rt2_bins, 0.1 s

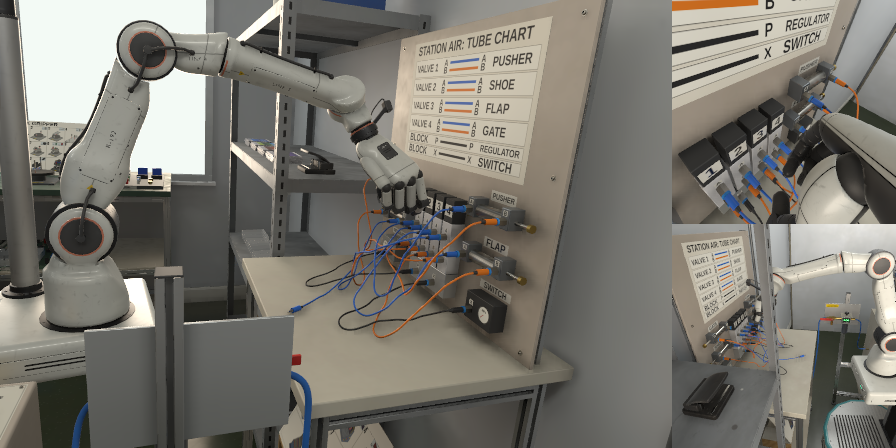R 729 -104 1085, 35 25 -90, 25 -95 -17, 10, tips 24 44 154, 25 89 157, 9 62 105, -14 57 94, -30 55 85. Base. Camera 74 -988 1311, 46 85 -24, 88 -46 8

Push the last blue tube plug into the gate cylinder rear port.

0 125 139 130 123 135 148 236 128 128 128 128 128 128 128 128 128 128 128 128 128 128 128 128 128 128
